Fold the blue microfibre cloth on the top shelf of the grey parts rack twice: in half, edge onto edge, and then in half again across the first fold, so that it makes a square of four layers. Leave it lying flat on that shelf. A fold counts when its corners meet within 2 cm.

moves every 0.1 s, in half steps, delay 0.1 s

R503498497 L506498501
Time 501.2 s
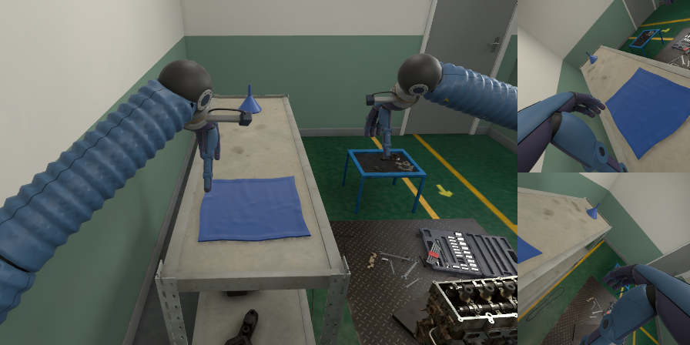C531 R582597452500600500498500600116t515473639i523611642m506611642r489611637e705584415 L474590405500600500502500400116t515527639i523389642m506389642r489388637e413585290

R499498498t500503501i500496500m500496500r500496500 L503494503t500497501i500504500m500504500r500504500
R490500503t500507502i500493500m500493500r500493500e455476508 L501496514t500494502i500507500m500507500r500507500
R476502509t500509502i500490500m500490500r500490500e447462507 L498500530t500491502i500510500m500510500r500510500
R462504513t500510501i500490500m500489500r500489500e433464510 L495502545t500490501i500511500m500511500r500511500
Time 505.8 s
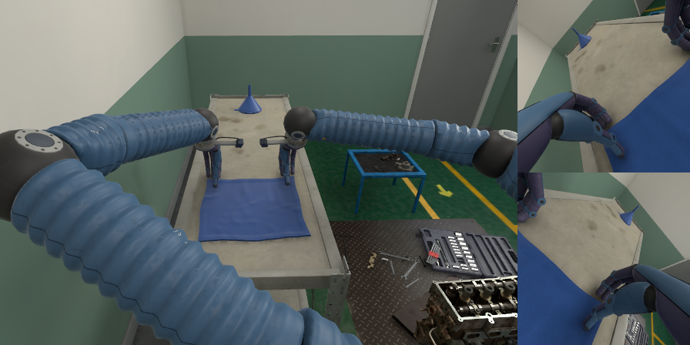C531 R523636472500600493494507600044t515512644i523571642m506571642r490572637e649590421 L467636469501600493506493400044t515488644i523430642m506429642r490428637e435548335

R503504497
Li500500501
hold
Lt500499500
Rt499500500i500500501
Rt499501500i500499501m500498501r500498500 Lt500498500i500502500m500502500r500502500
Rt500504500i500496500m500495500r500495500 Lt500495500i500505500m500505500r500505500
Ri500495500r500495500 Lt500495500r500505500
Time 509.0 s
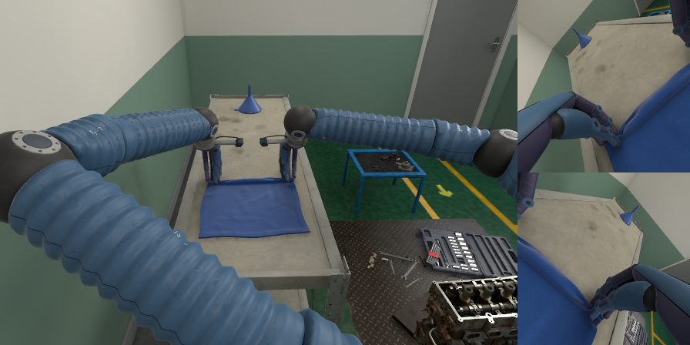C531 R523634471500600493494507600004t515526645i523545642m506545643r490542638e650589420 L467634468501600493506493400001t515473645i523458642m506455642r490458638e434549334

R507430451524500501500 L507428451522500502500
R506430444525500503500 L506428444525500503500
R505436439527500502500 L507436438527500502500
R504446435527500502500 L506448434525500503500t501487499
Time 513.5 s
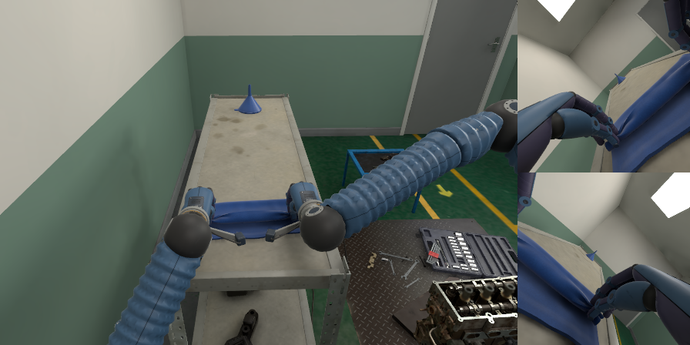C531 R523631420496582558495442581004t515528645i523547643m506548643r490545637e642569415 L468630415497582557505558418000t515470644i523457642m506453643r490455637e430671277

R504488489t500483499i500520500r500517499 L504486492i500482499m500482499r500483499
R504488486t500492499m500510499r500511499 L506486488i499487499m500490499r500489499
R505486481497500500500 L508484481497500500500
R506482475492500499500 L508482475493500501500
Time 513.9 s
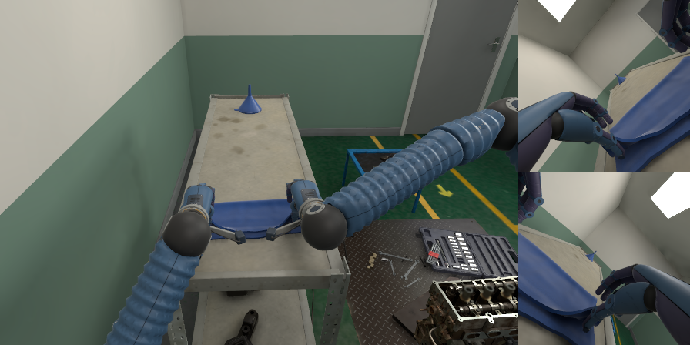C531 R524628419496582558495442581046t515510644i523572642m506570642r490569637e642568415 L468628414497582557505558418044t515489644i524432642m506429642r490431637e429670277

R505478471489500499500e469510497 L506478472487500500500
R505474471487500500500 L507474474486502498500
R508472478489500499500 L509472482488506502500
R512464486e476464483 L514474492491512505500
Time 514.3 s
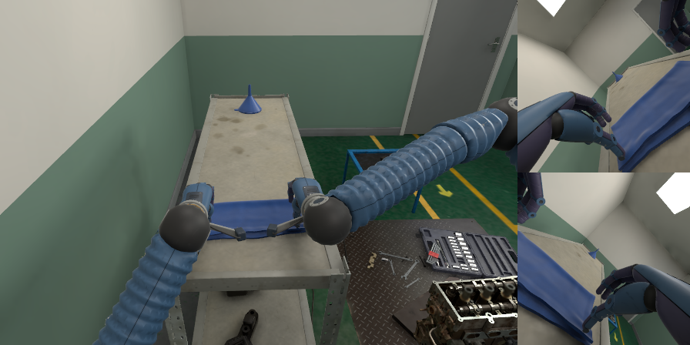C531 R524625414496585552495447585048t515510644i523573642m506573642r490573637e643568415 L469625408497585552505552415048t515490644i523427642m506427642r490427637e426664277

R522448492494498499500e490434475 L527472502491522508500
R537436496494498499500e509418470 L542470507489530509500
R554438503492500499500e525408464 L551474513488534510500
R563450511492500499500e536408461 L551482516488534510500
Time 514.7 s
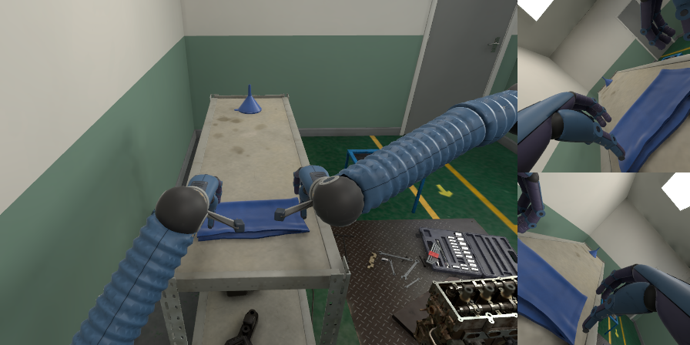C531 R528614411496588547494452588048t515510644i523573642m506573642r490573637e649555411 L474619407500589545489545411048t515490644i523427642m506427642r490427637e421653280

R568456517492498499500e544440475 L552484517489534509500
R572462519492498499500 L552486517489534509500
R574472522492500499500 L552490520486534508500
R574476525492500499500 L553492521486534508500
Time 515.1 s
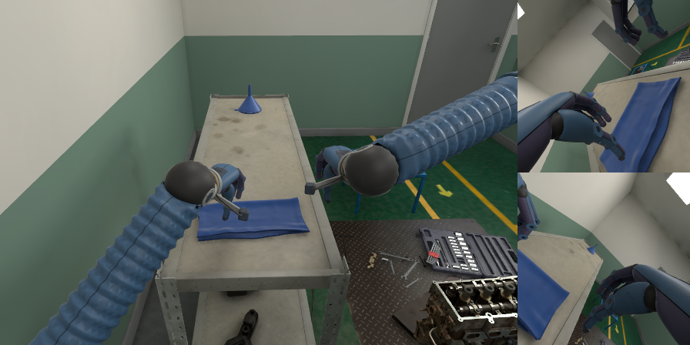C531 R540606413496590543493457590048t515510644i523573642m506573642r490573637e667542406 L483617410503593538467536413048t515490644i523427642m506427642r490427637e415634286

R574480525493498498500 L552494520489534509500
R577480525494498499500 L552494520489534509500
R577484525493498501500 L553496519489534509500
R578486527492500499500 L555496520488534510500
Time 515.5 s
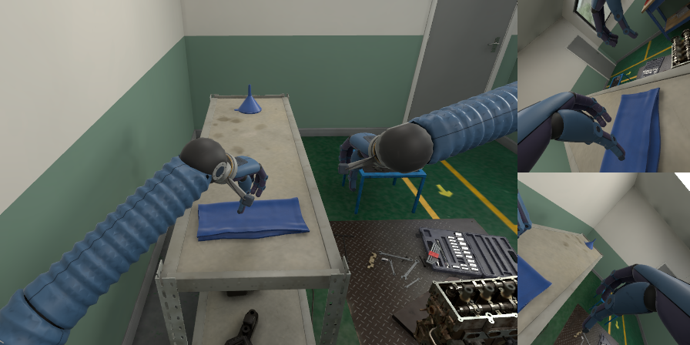C531 R558601419497593537491463592048t515510644i523573642m506573642r490573637e687543405 L495616414504596526440523423048t515490644i523427642m506427642r490427637e412609293

R577488525492500499500 L553500521488534510500
R577488525493498498500 L550500521489534509500e514418537
R577492525493498498500 L552504520489534509500e517432543
R577492525492500499500 L551506518488534510500e521438552
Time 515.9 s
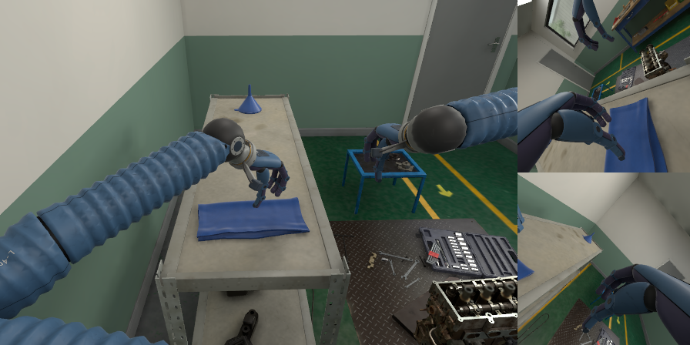C531 R572599424497595532491468594048t515510644i523573642m506573642r490573637e706547401 L505617417502598518423513437048t515490644i523427642m506427642r490427637e415578302

R577492525492500499500 L550504521488532510500
R578494527493498501500e543534496 L552510520489532509500
R578494524493498501500e540536496 L552512517489534509500
R578496524493498498500 L549516517488534510500
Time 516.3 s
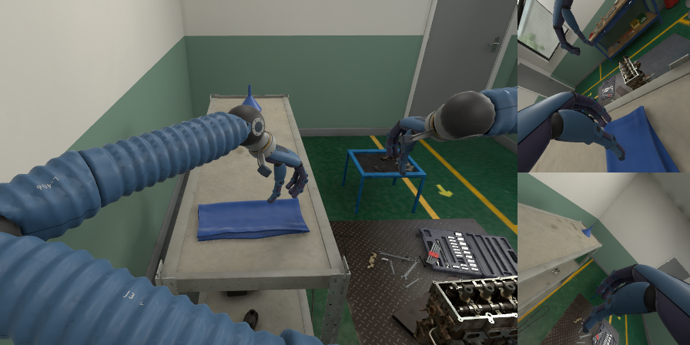C531 R590597430497597526489474596048t515510644i523573642m506573642r490573637e724553397 L517619422497600508408501461048t515490644i523427642m506427642r490427637e423559317

R574494522493498498500 L544522516488532510500
R569496519494500499500 L537526514489528509500
R553496514494500499500 L522522508492522506500
R535496508 L511518501495514504500
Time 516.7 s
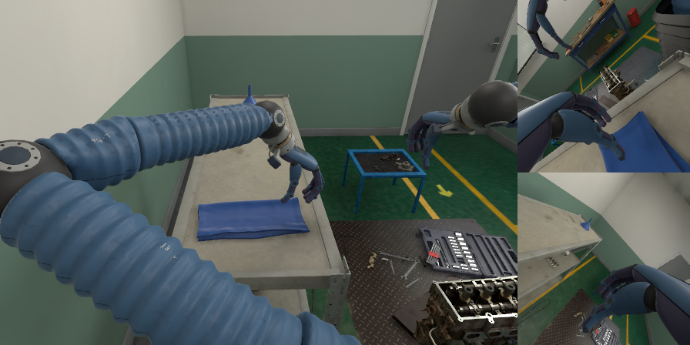C531 R606597435498598521488479597048t515510644i523573642m506573642r490573637e739560390 L526623425491600500402491484048t515490644i523427642m506427642r490427637e433550334

R516498500 L504508499498506501500
R506500498 L503502497
hold
L503498497500500500500
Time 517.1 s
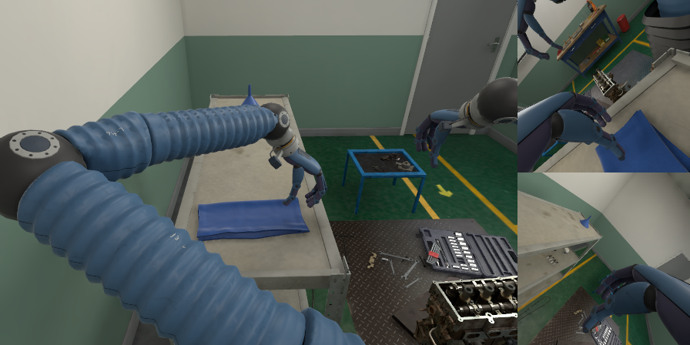C531 R610597436498598519488480597048t515510644i523573642m506573642r490573637e742561388 L527626426489599499401489491048t515490644i523427642m506427642r490427637e434550337

L503500497
L502510499500502500500
R503498497 L497522497
L497528497500502500500
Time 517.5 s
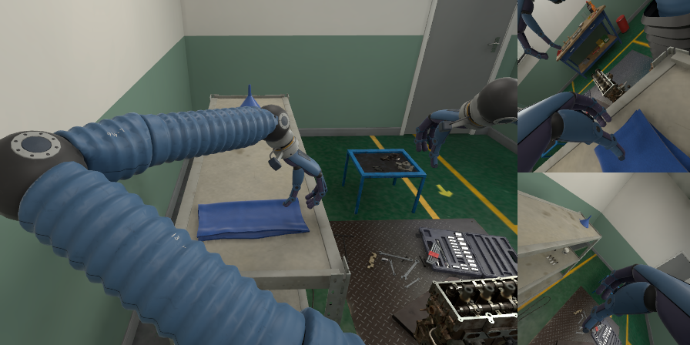C531 R610597436498598519488480597048t515510644i523573642m506573642r490573637e742561388 L527628426489599499401489492048t515490644i523427642m506427642r490427637e434550338

L497530497500502500500
L499526498
L502520499
L503512497
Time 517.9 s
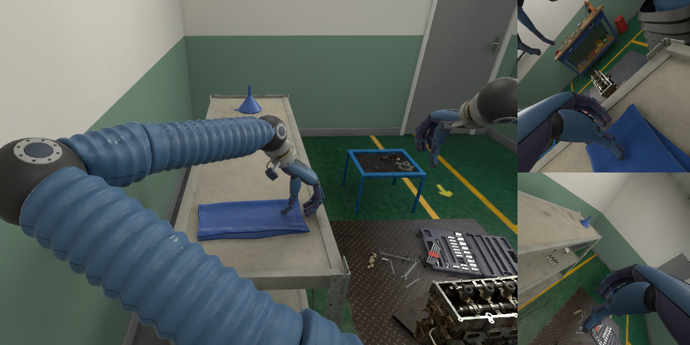C531 R610597436498598519488480597048t515510644i523573642m506573642r490573637e742561388 L526634426490599499401490492048t515490644i523427642m506427642r490427637e433553338

L503508497
hold
L502504499
hold
Lt501499500
hold
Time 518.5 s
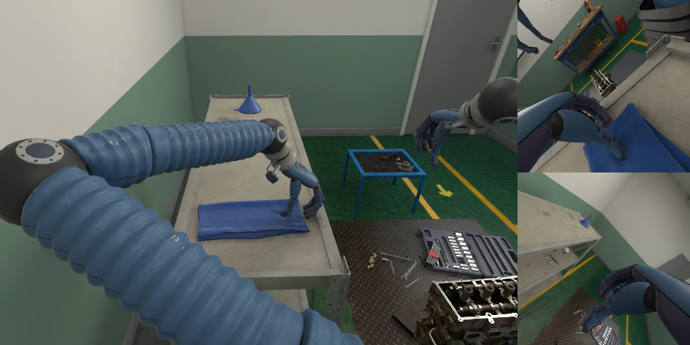C531 R610597436498598519488480597048t515510644i523573642m506573642r490573637e742561388 L526635426490599499401490493048t515491644i523428642m506427642r490427637e433554339

hold
Lt500497500i500503500m500503500r500503500
Lt500495500i500504500m500505500r500505500
Li500504500m500505500r500505500
Lt500495500i500504500m500505500r500505500
Lt500495500i500504500m500505500r500505500
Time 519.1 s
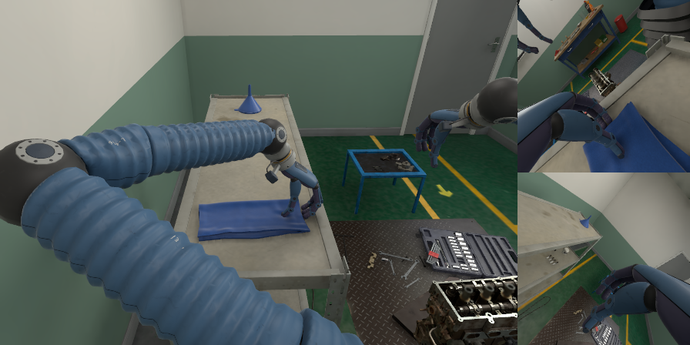C531 R610597436498598519488480597048t515510644i523573642m506573642r490573637e742561388 L526636426489599499401489492041t515487644i523431642m506432642r490432637e433554339

Lt500495500i500504500m500505500r500505500
Lt500495500i500504500m500505500r500505500
Lt500495500i500504500m500505500r500505500
Lt500495500i500504500m500505500r500505500
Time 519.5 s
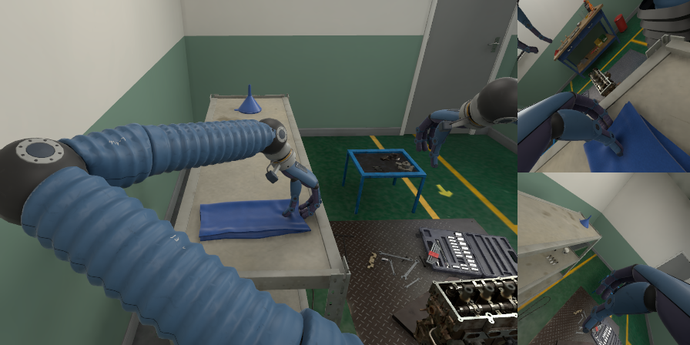C531 R610597436498598519488480597048t515510644i523573642m506573642r490573637e742561388 L526635426489599499401489492032t515484644i523436642m506438642r490438637e433553339

Lt501500500i500504500m500505500r500505500
Lt500501500i500504500m500505500r500505500
Li500504500m500505500r500505500
Li500504500m500505500r500505500
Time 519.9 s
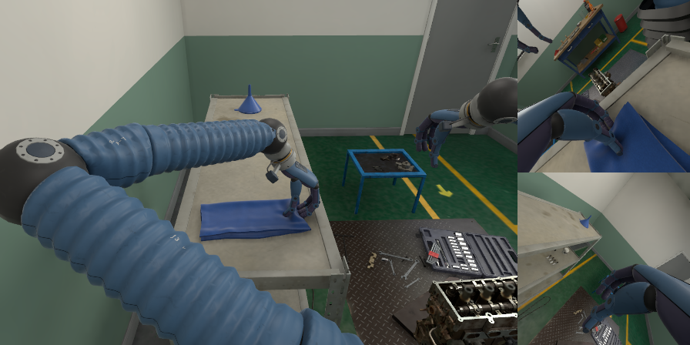C531 R610597436498598519488480597048t515510644i523573642m506573642r490573637e742561388 L526635426489599499401489492026t515484644i523441642m506444642r490444638e433553339

Li500504500m500505500r500505500
Li500505500m500506500r500505500
Li500505500m500506500r500505500
Li500505500m500506499r500505500
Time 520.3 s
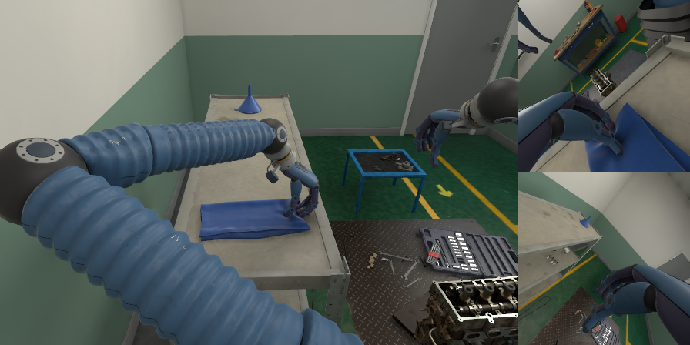C531 R610597436498598519488480597048t515510644i523573642m506573642r490573637e742561388 L526635426489599499401489492020t514484644i523447642m506451643r490451638e433553339

Li500505500m500506499r500505500
Li500505500m500506500r500505500
Li500505500
Li500505500
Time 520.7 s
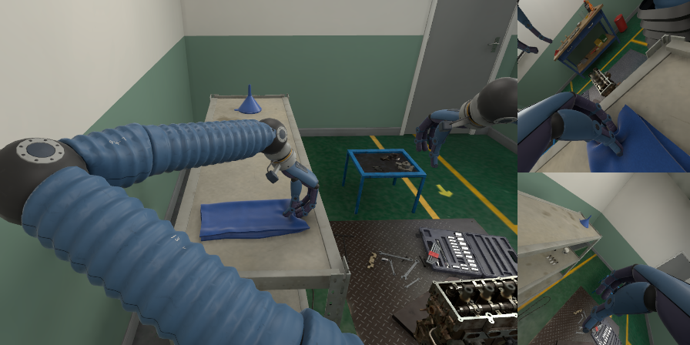C531 R610597436498598519488480597048t515510644i523573642m506573642r490573637e742561388 L526635426489599499401489492015t514484644i523452642m506457643r490457638e433553339

Li500506500
Lt501496501i499502499m500502499
Lt501490501i498503498m499503498
Lt501485501i498504497m499504497
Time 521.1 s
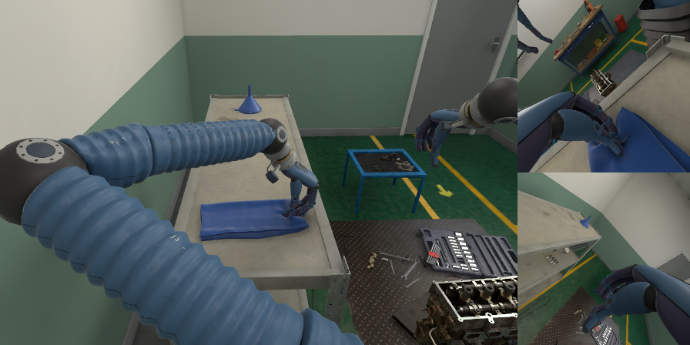C531 R610597436498598519488480597048t515510644i523573642m506573642r490573637e742561388 L526635426489599499401489492012t514485644i523457642m506458643r490458638e433553339

Lt501484500i499505497
L500498497t501486501i499504498
L497490497t501486500i499504498
L487472497501502494500m500504498
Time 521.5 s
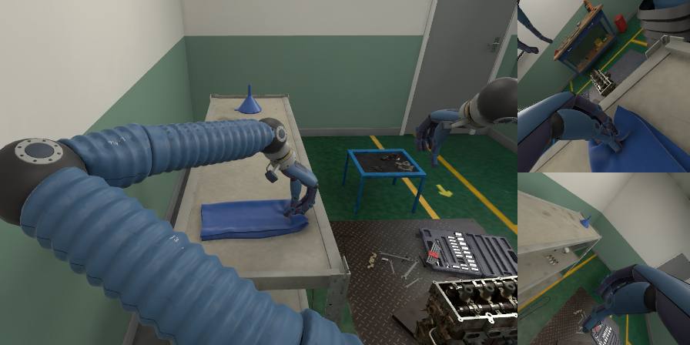C531 R610597436498598519488480597048t515510644i523573642m506573642r490573637e742561388 L525635426489599499401489492007t514480644i522458641m505459642r490458638e433553339

L475450494502502486500i499505498
L464434493502502480500t501488500
L455428492501502476500i498506498
L445430493500502474500t501488501
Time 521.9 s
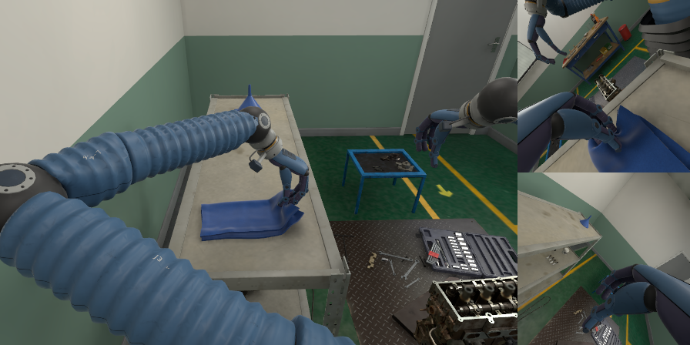C531 R610597436498598520488480597048t515510644i523573642m506573642r490573637e742561388 L519624425500600500400500494005t515479645i523458641m506458642r490458638e428559332

L437436492500504474500
L428448491500504474500t501488500
L421464491502502473500t501488500
L416486491502502473500
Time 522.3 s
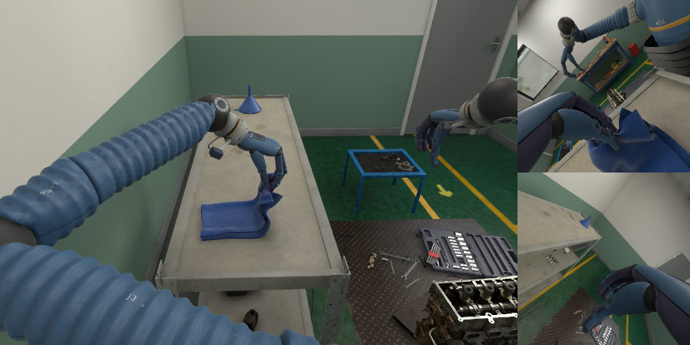C531 R610597436498598520488480597048t515510644i523573642m506573642r490573637e742561388 L506612424520598500402520497005t515478645i522458642m506458642r490458638e421570321

L414508489500504474500i498507497
L417526490500504474500
R504500499 L421542491501504476500
L433548493501502479500
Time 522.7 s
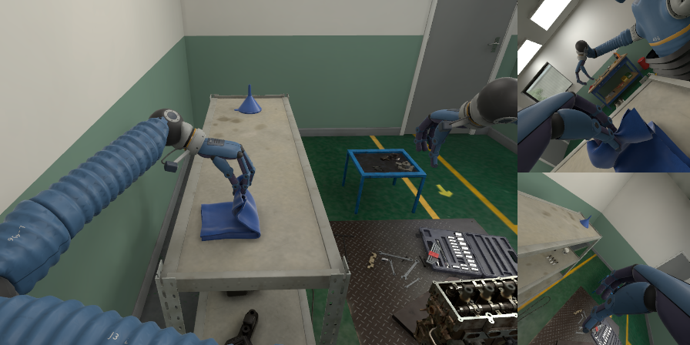C531 R610597436498598520488480597048t515510644i523573642m506573642r490573637e742561388 L490613422537593500407537499005t515478645i522458642m506458643r490458638e415584311

L448544493501502482500
L464534493500502487500
L478522495
L492512496
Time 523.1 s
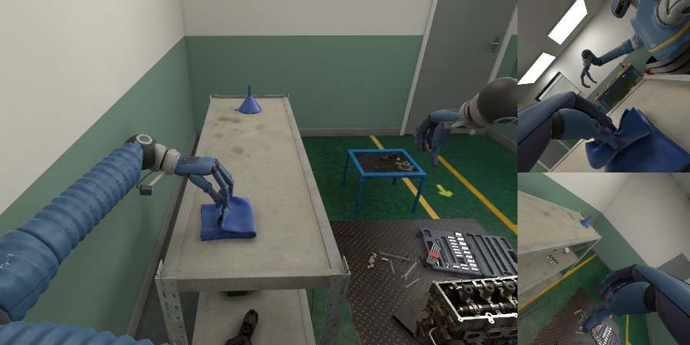C531 R610597436498598520488480597048t515510644i523573642m506573642r490573637e743561388 L477623421551586500414551500005t515477645i522458642m506458643r490458638e413593306

L499504498
hold
hold
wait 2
L502498496
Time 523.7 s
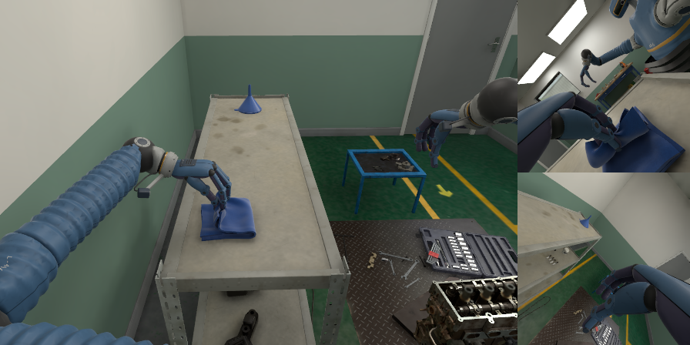C531 R610597436498598519488480597048t515510644i523573642m506573642r490573637e743561388 L476624421550586500414550500005t515477645i522458642m506458643r490458638e413593306

hold
L502498496
hold
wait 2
L495504497500500497500
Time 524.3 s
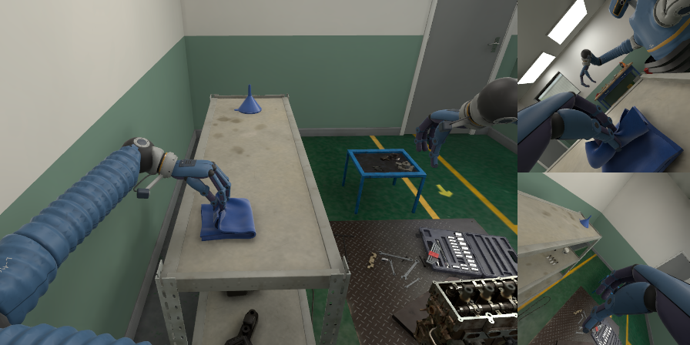C531 R610597436498598519488480597048t515510644i523573642m506573642r490573637e743561388 L476624421550586500414550500005t515477645i522458642m506458643r490458638e413594305

L487510493501500494500
L482518491501500494500
L487518493499500496500
L492516493
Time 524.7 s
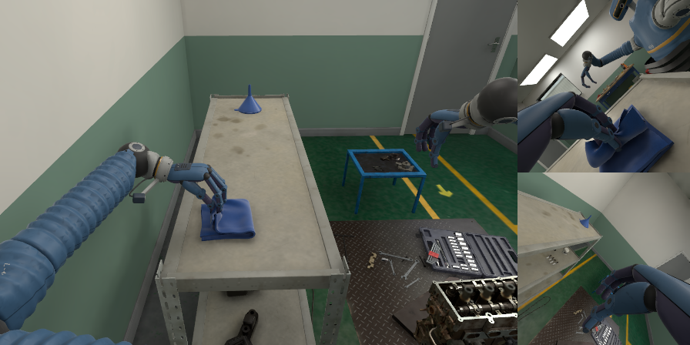C531 R610597436498598519488480597048t515510644i523573642m506573642r490573637e743561388 L474626420553585500415552501004t515477645i522458642m506458643r490458638e413596304

L497510497
L500504497502500499500
hold
L503498497500500500500
